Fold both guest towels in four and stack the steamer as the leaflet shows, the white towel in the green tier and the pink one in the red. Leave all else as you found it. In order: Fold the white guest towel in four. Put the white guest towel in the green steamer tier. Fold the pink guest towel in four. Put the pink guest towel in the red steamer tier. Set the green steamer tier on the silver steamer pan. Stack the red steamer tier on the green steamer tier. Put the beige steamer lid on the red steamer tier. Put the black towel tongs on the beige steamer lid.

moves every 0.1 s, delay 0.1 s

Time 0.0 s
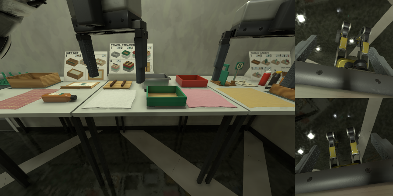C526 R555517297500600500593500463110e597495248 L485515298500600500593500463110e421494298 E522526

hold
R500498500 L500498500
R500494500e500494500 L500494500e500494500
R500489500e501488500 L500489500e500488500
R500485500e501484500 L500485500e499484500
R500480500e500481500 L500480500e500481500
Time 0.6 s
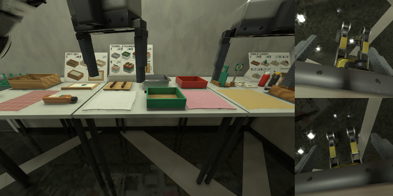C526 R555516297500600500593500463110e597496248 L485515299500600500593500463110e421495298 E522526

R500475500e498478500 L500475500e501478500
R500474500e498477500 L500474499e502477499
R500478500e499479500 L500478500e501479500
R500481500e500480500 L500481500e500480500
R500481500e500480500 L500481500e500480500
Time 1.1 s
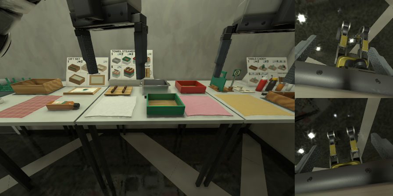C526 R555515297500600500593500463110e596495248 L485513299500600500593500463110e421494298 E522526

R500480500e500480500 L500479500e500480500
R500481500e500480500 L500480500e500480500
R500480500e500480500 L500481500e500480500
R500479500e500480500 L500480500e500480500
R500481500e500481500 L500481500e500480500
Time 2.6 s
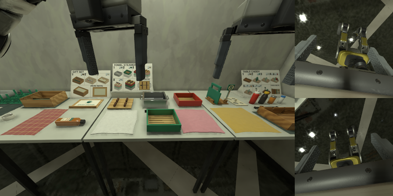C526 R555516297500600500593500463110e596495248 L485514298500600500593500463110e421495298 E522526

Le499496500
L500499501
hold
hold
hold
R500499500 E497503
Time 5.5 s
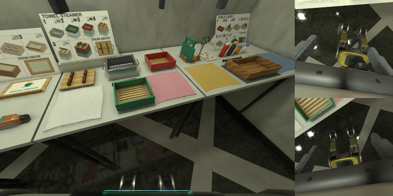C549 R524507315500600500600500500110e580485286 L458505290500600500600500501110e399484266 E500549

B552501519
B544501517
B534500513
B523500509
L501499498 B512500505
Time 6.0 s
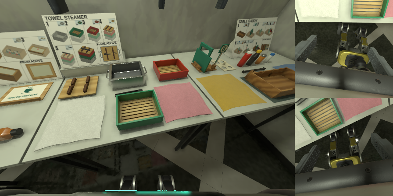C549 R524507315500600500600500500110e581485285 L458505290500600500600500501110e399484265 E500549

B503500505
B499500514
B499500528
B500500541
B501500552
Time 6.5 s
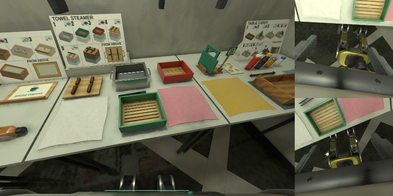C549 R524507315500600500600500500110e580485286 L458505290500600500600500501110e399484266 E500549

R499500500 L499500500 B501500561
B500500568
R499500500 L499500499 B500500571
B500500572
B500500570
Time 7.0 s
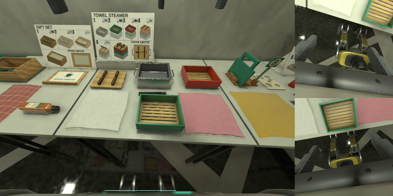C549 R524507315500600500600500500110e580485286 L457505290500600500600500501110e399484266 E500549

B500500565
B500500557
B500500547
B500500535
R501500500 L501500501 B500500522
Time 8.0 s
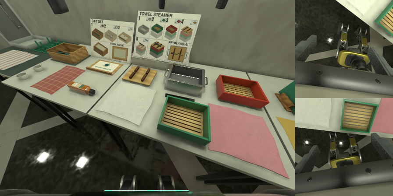C549 R524507315500600500600500500110e581485286 L458505290500600500600500501110e399484266 E500549

B501500500
B509500500
B522500500
B530500500
B526500500
B513500500
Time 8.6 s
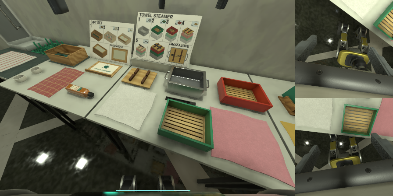C549 R524507315500600500600500500110e581485286 L458505290500600500600500501110e399484266 E500549

hold
hold
hold
hold
hold
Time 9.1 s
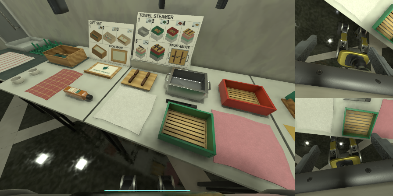C549 R524507315500600500600500500110e581485286 L458505290500600500600500501110e399484266 E500549

hold
hold
hold
R499506502500503500500 L500506505500498500500e499499497
R498512504500508500495e502499498 L500513510500495500495e498498495
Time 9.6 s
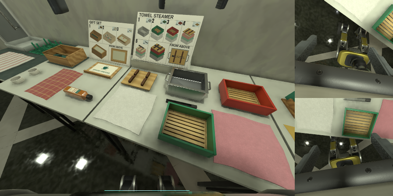C549 R524507315500600500600500500110e581485286 L458505290500600500600500501110e399484266 E500549

R497519507500512500500e503497496 L500519515500492500500e498497494
R496524508500515500496e503498497 L499523519500490500493e498499497
R496526508500516500500e502502500 L499525521500490500500e498504503
R496526508500516500496e502505503 L499526522500490500496
R496526508500516500500 L500527523501489500500
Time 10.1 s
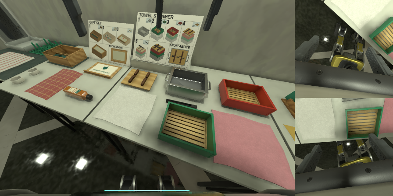C549 R522518319500600500597500477101e582485285 L457516299500600500599500516101e398484265 E500549

R496526508500516500497 L501527523501489500496
R496525508500516500500 L501526523500490500500
R495525508500516500496 L500525523500490500497
R495526507500516500500 L500525522501489500500
R495526507501516500496 L500525522501489500496e504505509
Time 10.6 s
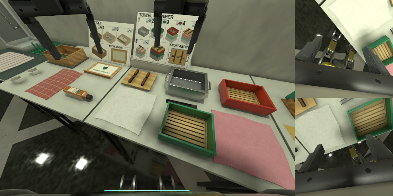C549 R520532323500600500585499448090e581489288 L457531311500600500593500535090e399489271 E500549

R496526508501516500500 L499525522500490500500e505505509
R495525509500517501497 L499525522500490500496
R495526509500517501500e494505505 L498526521500489500500
R495525509500516500496 L498526521501489499497
R495525508500516500500 L499526521501490500500
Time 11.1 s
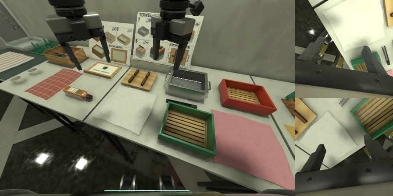C549 R517547328500600500564500423083e579492291 L457545324500600499584501554082e402492277 E500549

R495526508500516500496 L499526521500490500496
R496526508500516500500 L500527522500490500500
R496526508501516500497 L500527522501489500496
R496525508501516500500 L500526522501489500500e510508512
R496525508500516500496 L500526522500490500497
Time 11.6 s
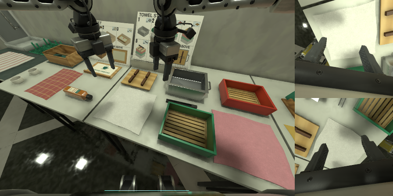C549 R514561332500600500538500407072e576497295 L456560336500600500571500570071e406499284 E500549

R495525508500516500500 L500527522500490500500
R495527508500516500496 L499529522501490500496
R495527508500516501500 L499528522501489500500
R496527508501516500497 L500526522500489500496
R496526509501516500500 L501526522500490500500
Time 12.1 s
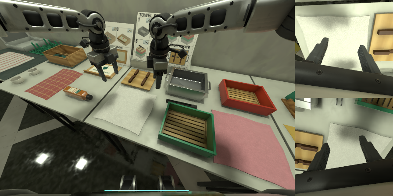C549 R512576337500600500507500400064e571504299 L456575348500600500555500583064e413506292 E500549

R496526509500516500496 L500527523501490500497
R495526509500516500500e488511505 L500526523501489500500
R495525508500516500500e488511504 L500524521501490500500
R496519506500513500500 L500519517501492500500
R497513505500509500500 L500513512500494500500
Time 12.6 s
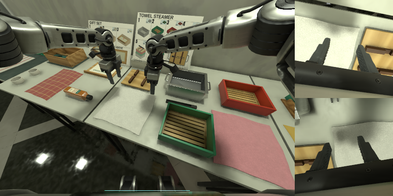C549 R509591342500600500476500403057e564512302 L456590360500600500538500593057e423517299 E500549

R499506503 L500506507
R500502500501501500503 L500502502501499500503
L500500500501500500500
R500500500500500500495 L499500499500500500495
L499500500
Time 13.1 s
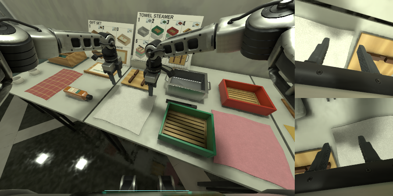C549 R509594343500600500468500405060e563514303 L456594364500600500532500595060e426521301 E500549

hold
hold
R500504500 L501505499
R500510500 L501511499500500500497
R500517500500500500503 L500517499500500500507
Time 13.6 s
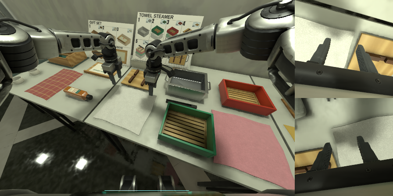C549 R509595343500600500467500405055e562514303 L456594364500600500532500595056e426521301 E500549

R500521500500500500496 L500521500
R501521499 L502523499
R501520499500500501497 L503523499
R501516500 L502518499
R501512500 L500513500500500500503
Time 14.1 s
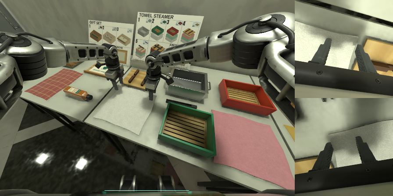C549 R509606343500600500468500405050e561520304 L457606363500600500532500595053e428527301 E500549

R500508500 L500509500
R500507500 L500506500500500500495
L500503500
hold
hold
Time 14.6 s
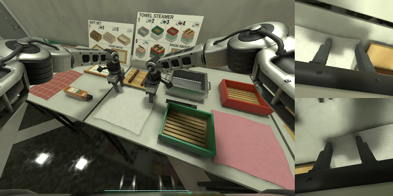C549 R509610343500600500468500405050e561523304 L457610363500600500532500595051e429530302 E500549

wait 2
R500502500 L500502500
R500503501 L500503501
R500503501
R500502500 L500502500
hold
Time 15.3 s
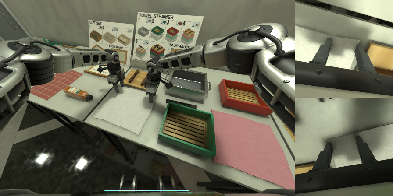C549 R509611343500600500467500405050e561524304 L457611363500600500532500595051e429531302 E500549

hold
R500501500500500499494 L500502500500501500493
hold
R500501500500500500500
hold
R500501500500500500493 L500502500500500500493
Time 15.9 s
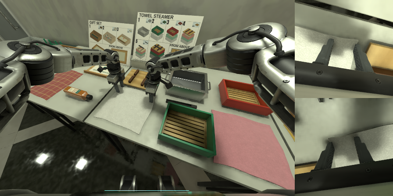C549 R509611343500600500467500405044e560523304 L457611363500600500533500594044e429531302 E500549

hold
hold
hold
R500501500500500500493 L500502500500500500493
hold
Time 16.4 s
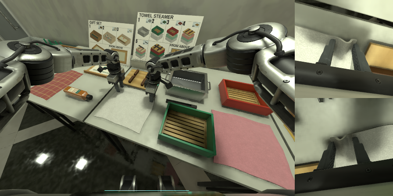C549 R509611343500600500467500405030e560523304 L457611363500600500533500594030e429531302 E500549

hold
hold
R500501500500500500493 L499502500500500500493
hold
hold
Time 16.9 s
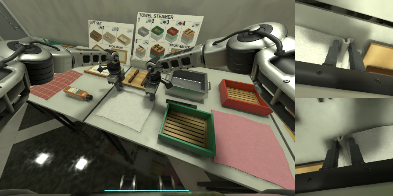C549 R509611343500600500467500405023e561523304 L457611363500600500533500594023e429531302 E500549

hold
R500501501500500500493 L500502500500500500493
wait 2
R500501500
R500501500500500500493 L500502500500500500494
hold
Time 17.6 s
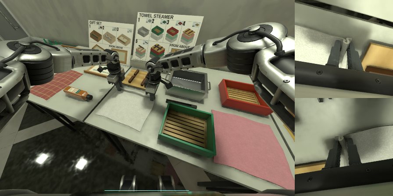C549 R509611343500600500467500405009e561523304 L457611363500600500533500594010e429531302 E500549

L499502500500500500497
hold
R500501500500500500497
hold
L500502500500500500497
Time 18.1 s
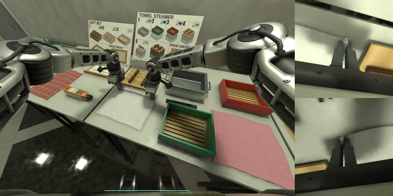C549 R509611343500600500467500405006e561523304 L457611363500600500533500594006e429531302 E500549

hold
hold
R501501501500500500490
hold
hold
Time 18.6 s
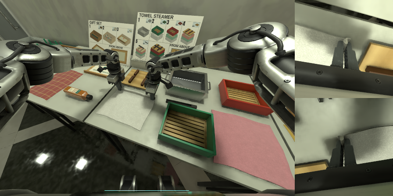C549 R509610343500600500468500405005e561523304 L457611363500600501533499594005e429531302 E500549

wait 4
R500498500501500499500 L499498499501500500500
R500493499502500499500 L499494498502500499500
R499488498504500498500e501494500 L498488497503499499500e487484496
R498484496505500498500e500480497 L498483496505500498500e484479495
R498483493505500498500 L498482494505500498500e481480492
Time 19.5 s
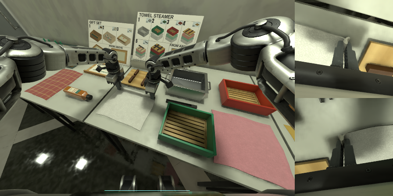C549 R509607342501600503468504405004e562520304 L457608362501600504533496594005e425526301 E500549

R497483492506500498500 L497483492505500498500
R497485491506500498500 L497485491505500498500
R496486490505500498500 L496486490505500498500
R496488488505500498500 L495488488505500498500
R495489487505500498500 L494489487505500498500
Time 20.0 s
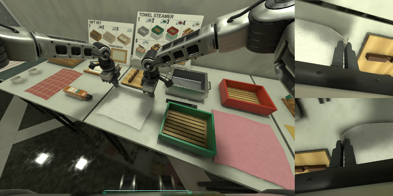C549 R507598338505599514468515406004e561509302 L455598358505599514532485593005e414516295 E500549

R495490486505500498500 L494490486505500498500e478493486
R494492485505500498500 L494492485505500498500e477499485
R494493485505500498500 L494494485505500498500e479499485
R494494485505500498500 L494495485505500499500e481497486
R493496485505500498500 L493496485505500499500
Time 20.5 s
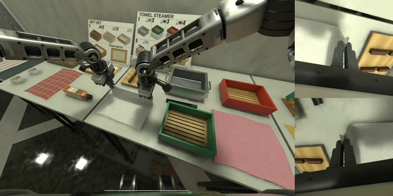C549 R504593330508597523468525408004e558500299 L452593350509597524532475591005e402513287 E500549

R493499484505500498500 L493498484504500498500e481503484
R493500484505500498500 L492499484504500498500e480509482
R494499484505500498500 L492499484505500499500e481507482
R494501484505500498500 L493501484505500498500
R493503484505500498500 L493503485505500498500
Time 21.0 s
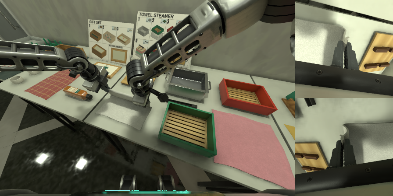C549 R501592321511594532469534411004e550495296 L448592341511594532531466589005e392515278 E500549

R494506485505500498500 L493506485505500498500e484510482
R494507486505500498500e485504499 L494507484505499498500e484515482
R495509487506500498500e488511503 L495509485506499498500e486515483
R495511488506500498500e489516506 L495510488506500498500
R496513491506500498500e490519506 L496513489506500498500
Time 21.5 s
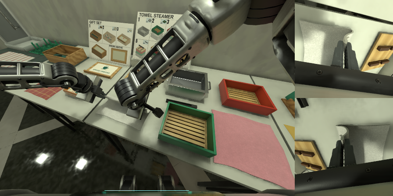C549 R497595313515590541471544415004e542497296 L445595332514590542529456585005e383521268 E500549

R497514492506500498500e491522506 L497515491506500498500
R498515493506500498500e492524506 L497515493506500498500
R498515495506500498500e492524505 L498515495505500498500
R499513497505500498500e494520504 L498513497504500498500
R500509499504500499500e496514503 L499510499504500499500
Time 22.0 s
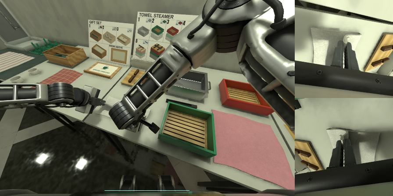C549 R495603309518584551472554420004e537509299 L443603328518584551527446580005e379527262 E500549

R500505500e498507502 L500505500e499506498
L500502500
hold
hold
R500498499500500500514e503502501 L500498500500500500514
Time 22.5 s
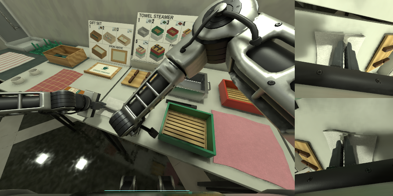C549 R495607308518582554473557422004e536514300 L443607327518582554527443578005e379530261 E500549

R500496498500500500530e505504502 L499496498500500500529
R499495496e504504502 L499495496
R498494494500500499520e502503501 L499494494500500500521
R497493492e499501500 L497493492
R496492491500500500500 L497493492
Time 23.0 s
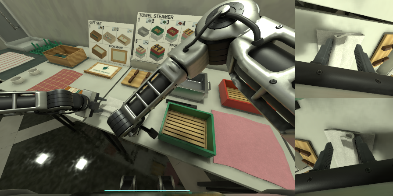C549 R495604306519583553473557422055e537515300 L442604326518582554527443578055e378529259 E500549

R497495493 L498496495
hold
hold
hold
hold
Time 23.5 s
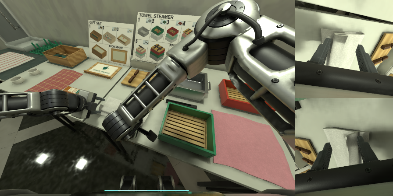C549 R494602304518583553473556422055e537515300 L441603323518582554527443578055e377529256 E500549

hold
hold
hold
hold
R498500495 L499500494
R496500490e498508501 L497500489
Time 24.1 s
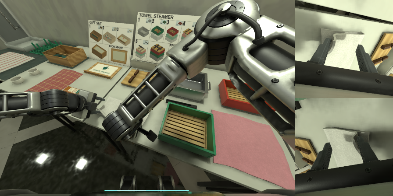C549 R494602304519583553473557422055e537515300 L441603323518582554527443578055e377529256 E500549

R496499488e499512501 L496499488
R496499489e498510501 L496499489
R496500489 L496499489
R496499489 L496499489500501500500
R498493490498500501500 L497496491499503502500
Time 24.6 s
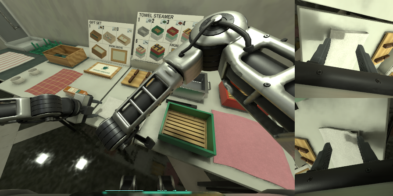C549 R492602298518583553473556422055e535519300 L439602317518582554527443578055e375529249 E500549

R500485492495500502500 L499489493497505504500
R503477493492500503500 L499482493496508507500
R506472492489499503500 L499479491495510508500
R511472493489496502500 L500482492494512509500
R516475497490494501500 L502487495494513509500
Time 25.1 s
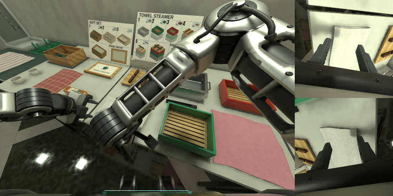C549 R492592293515589543472546416055e542514301 L438595312516587547541451577055e374528245 E500549

R522478501490492501500 L505492498496513507500
R527480503490492500500 L507495500496513506500
R530483505491492500500 L509496501496514506500
R531486506492493500500 L510496502497515506500
R533487506492493500500 L511496502497514506500
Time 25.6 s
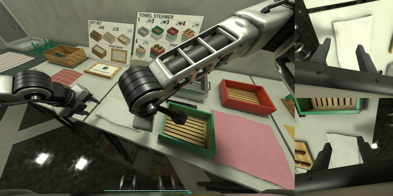C549 R505580293508596528484529406055e567508301 L441590311514593535566465566055e375524252 E500549

R535488507492493500500 L513496503497514506500
R535491507493493500500 L514496503497514506500
R535493506493493500500 L514497504497514506500
R535492506495493500500 L514498504496514506500
R535492506497494500500 L515499504496514506500
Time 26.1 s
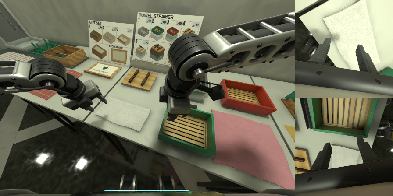C549 R524574297504599514497515401055e593510292 L448588313512596526585477547055e381520263 E500549

R535493505498495500500 L515500505497514506500
R536494504497495500500 L514500505497514505500
R536494504497495500500 L513500505497514505500
R536494504498495500500e527505469 L513500504497514506500
R536495504498495500500e524505469 L513501504496515505500
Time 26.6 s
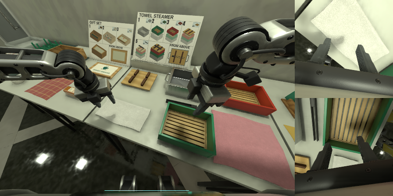C549 R544570300502600509508509401055e613514277 L456588316507598517597489523055e389517276 E500549

R536496505497495500500 L512502505496515503500
R535496504497495500500 L511504506497515502500
R535496503498495500500 L511505505497515502500
R536497503498496500500 L512506505497515502500
R536498503497496500500 L512507506496515502500
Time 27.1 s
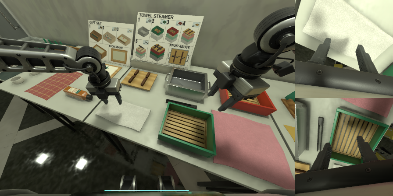C549 R564567302501600505518505402055e625518260 L463590318504600508600497494055e398516284 E500549

R537499502497495500500 L512508506496515503500
R536500501498495500500 L511509506497515503500
R529500501499496500500 L508507505498512502500
R520500501499498499500 L505505503498508501500
R509500501499499499500 L503503502499504500500
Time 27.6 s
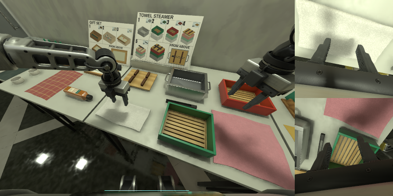C549 R583567303499600501526501403055e629523248 L469594321500600501594500467055e406518291 E500549

hold
R500500500
hold
hold
L500504500
L500510499
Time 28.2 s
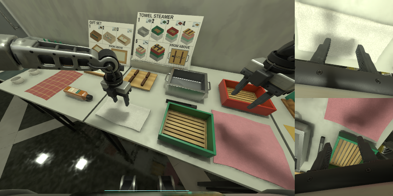C549 R586567303500600500527500404055e630523247 L470595322500600500593500464055e407519292 E500549

L500516499
L499521499
L499522499500501500500e504508503
L499521499
L500517500
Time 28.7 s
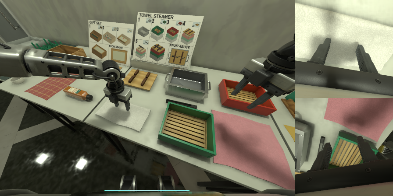C549 R586567303500600500527500404055e630523247 L469605321500600500593500463055e408523293 E500549

L500512499
L500509499
L500507500
hold
L500502500
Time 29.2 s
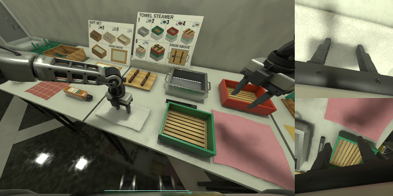C549 R586567303500600500527500404055e630523247 L469610321500600500593500463055e409526294 E500549

R500501500
hold
L500502500500500500493
hold
hold
hold
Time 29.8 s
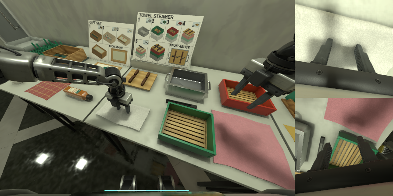C549 R586567303500600500527500404055e630523247 L470610321500600500593500463048e409526294 E500549

L500502500500500500493
hold
L500502500500500500492
hold
L499502500500500500493
